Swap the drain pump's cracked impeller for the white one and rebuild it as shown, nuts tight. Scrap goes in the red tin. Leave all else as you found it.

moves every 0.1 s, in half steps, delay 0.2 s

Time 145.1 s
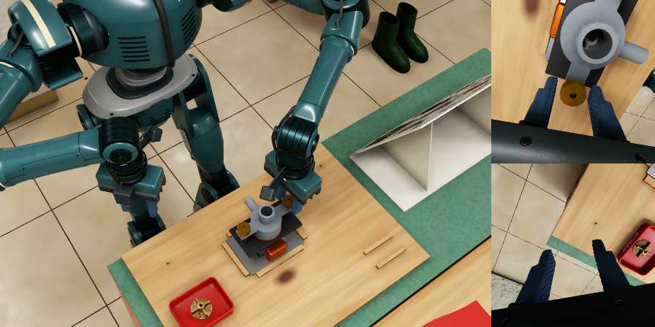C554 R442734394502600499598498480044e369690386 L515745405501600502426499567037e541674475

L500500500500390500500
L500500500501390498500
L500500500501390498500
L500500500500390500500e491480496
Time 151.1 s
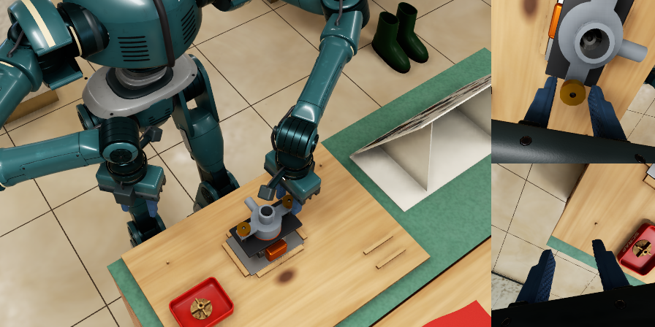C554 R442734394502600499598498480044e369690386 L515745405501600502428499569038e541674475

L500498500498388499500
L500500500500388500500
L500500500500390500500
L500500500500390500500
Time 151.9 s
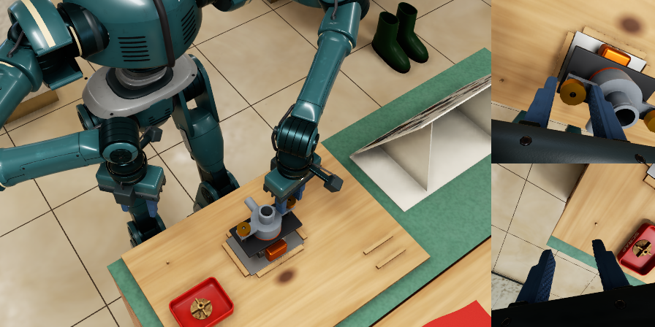C554 R442734394502600499598498480044e369690386 L516745406498600501437500423038e539668474

L500500500500390500500
L500500500500390500500
L500498500500396500482
L500498500500430500500
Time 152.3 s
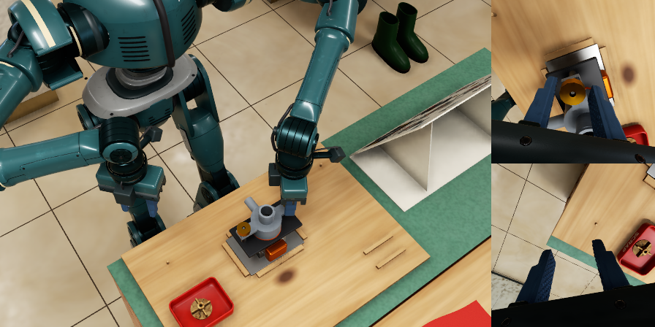C554 R442734394502600499598498480044e369690386 L516745406498600499514499401038e537665474

L499500502500476500500
L500500500500538500500e500500500
L500500500500588500500
L500500500500610500492
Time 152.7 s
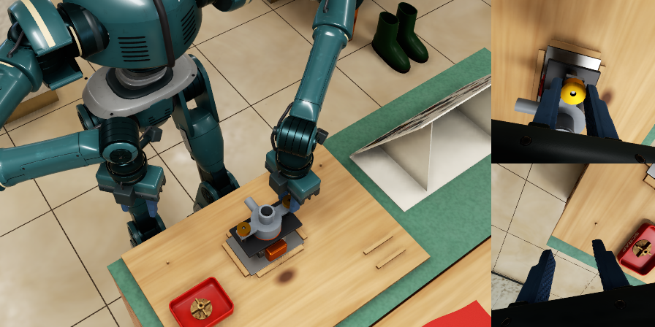C554 R442734394502600499598498480044e369690386 L516745407499600498561499420026e536662474

L500500500500612500500
L500500500500612500500
L500500500500612500500
L500500500500612500500
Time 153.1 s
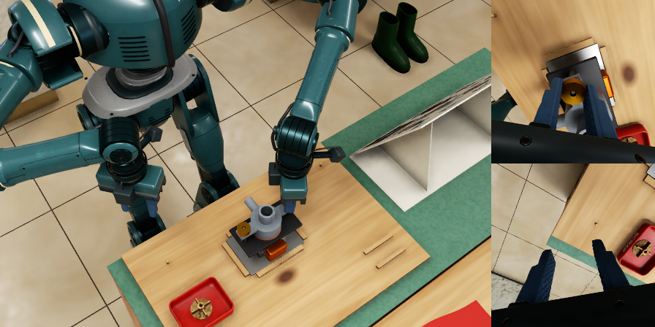C554 R442734394502600499598498480044e369690386 L516745406498600500482499402025e538667474

L500500500500612500500
L500500500500614500500
L500500500500614500500e503508499
L500500500500612500500
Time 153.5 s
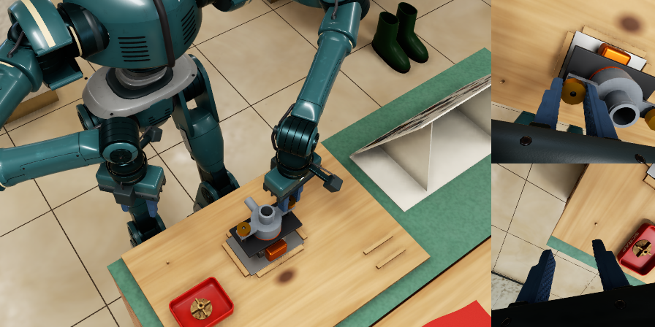C554 R442734394502600499598498480044e369690386 L516745406498600501421499439025e540670475

L500500500500612500500
L500500500500614500500
L500500500500614500500
L500500500500612500500
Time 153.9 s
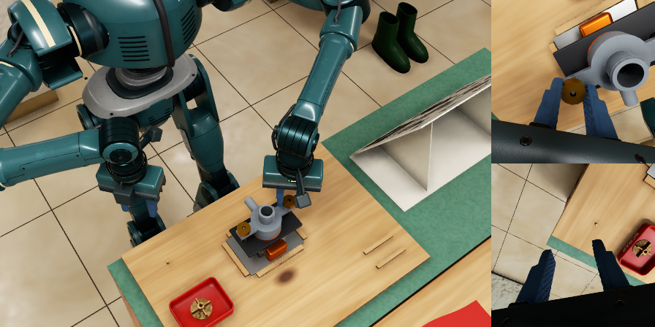C554 R442734394502600499598498480044e369690386 L516745405500600502402499518025e541672475

L500502500500612500500
L500502500500612500500
L500500500500612500500e500502500
L500500500500612500500
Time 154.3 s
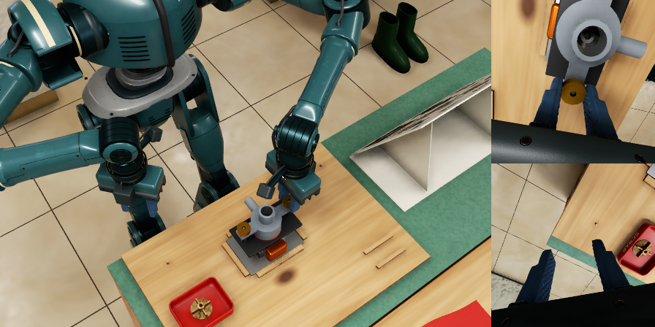C554 R442734394502600499598498480044e369690386 L515745406502600501457499590025e542676475

L498500499500614500500
L498500499500614500500
L500500500500612500500
L500502500500612500500
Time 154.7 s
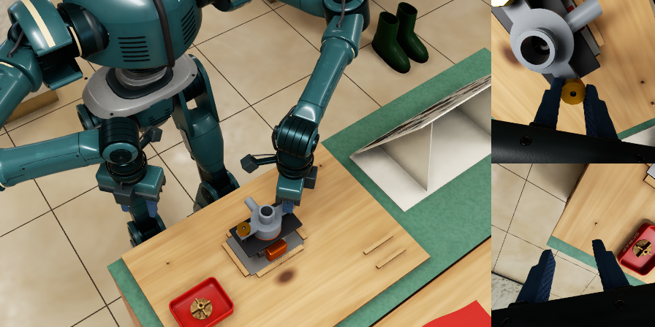C554 R442734394502600499598498480044e369690386 L515745406502600500529499596025e542677475

L500502500500612500500
L500502500500612500500
L500502500500606500500e500500500
L500502500500566500500
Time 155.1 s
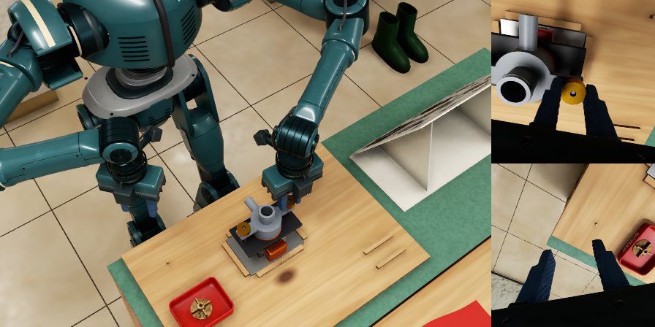C554 R442734394502600499598498480044e369690386 L515745407502600498590499543025e543679475

L500502500500524500500
hold
hold
L500502500500496500514
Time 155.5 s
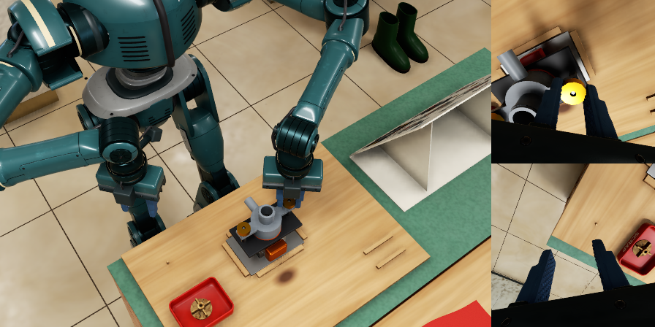C554 R442734394502600499598498480044e369690386 L516745407501600498600499494025e543679475

L500502500500486500512
L500500500500448500500
L500498500500410500500
L500498500500392500500
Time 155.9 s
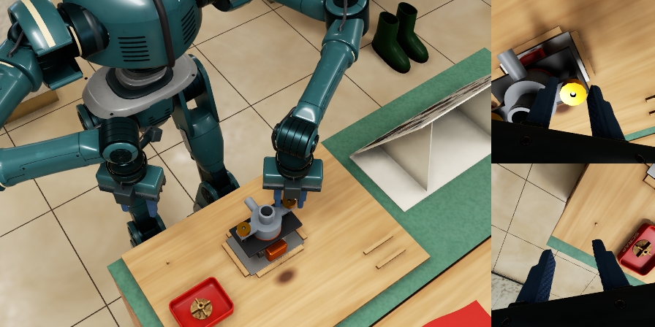C554 R442734394502600499598498480044e369690386 L516746407501600498600499498037e543679475

L500500500500390500500
L500500500500388500500
L500500500500390500500
L500498500500390500500e496484499
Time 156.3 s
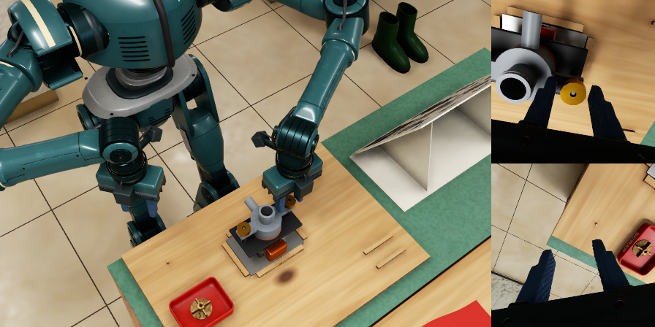C554 R442734394502600499598498480044e369690386 L515745407502600499575499566037e542678475

L500498500500388500500
L500498500500388500500
L500502500500390500500
L500500500500390500500
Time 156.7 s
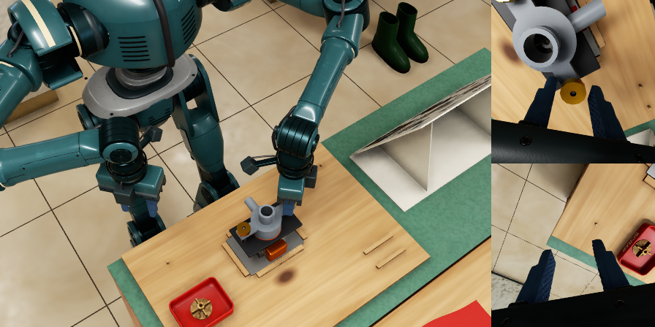C554 R442734394502600499598498480044e369690386 L515745406502600501502499600037e542676475

L500498500500388500500
L500498500501388498500
L500500500501390498500e493482497
L500502500498390499500
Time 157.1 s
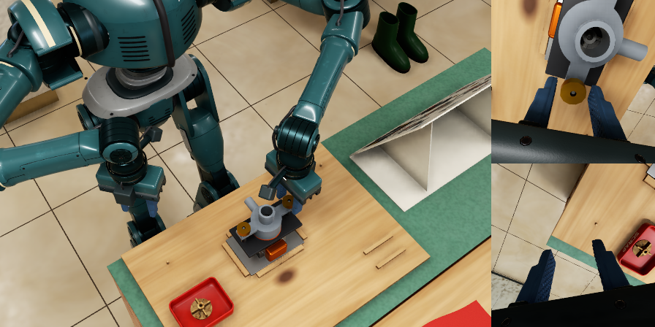C554 R442734394502600499598498480044e369690386 L515745405501600502428499569037e541675475

L500500500498390499500
L499500502500388500500
L500500500500388500500
L501500498500390500500
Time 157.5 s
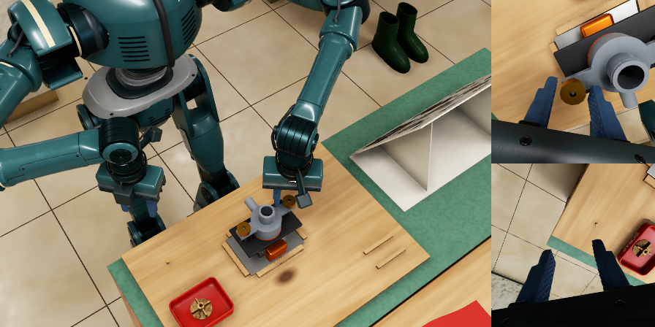C554 R442734394502600499598498480044e369690386 L516745405499600502400500494037e540671475

L500500500500390500500e491480496
L500498500500388500500
L500498500500388500500
L502500501500388500500
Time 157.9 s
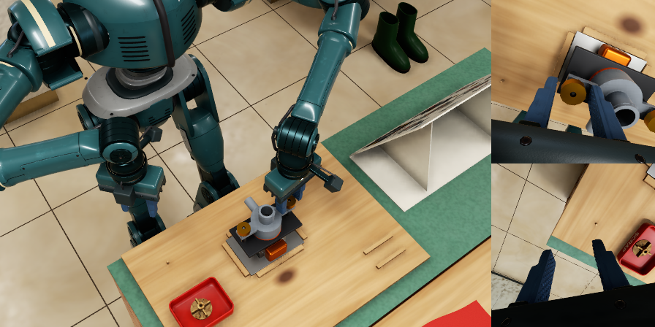C554 R442734394502600499598498480044e369690386 L517745406498600501436500423037e539668474

L501500498500390500500
L500500500500390500500
L500498500500396500482
L500498500500432500500
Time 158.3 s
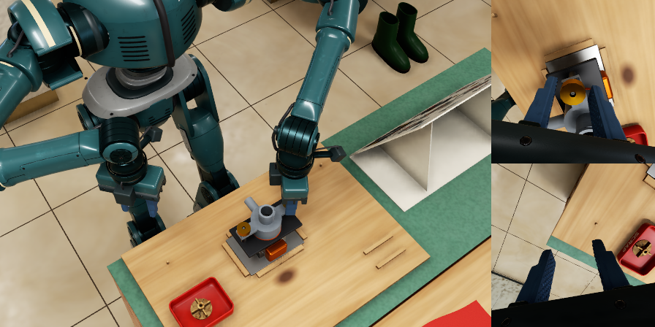C554 R442734394502600499598498480044e369690386 L517745406498600499514499401037e537665474

L500500500500478500500
L500502500500538500500
L500502500500586500500
L500502500500608500500e506514500
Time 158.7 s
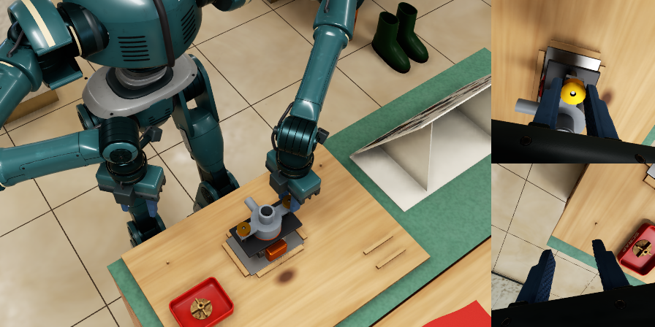C554 R442734394502600499598498480044e369690386 L516745407499600498560499420026e536663474

L500502500500612500492
L500502500500614500500
L500502500500614500500
L500502500500612500500
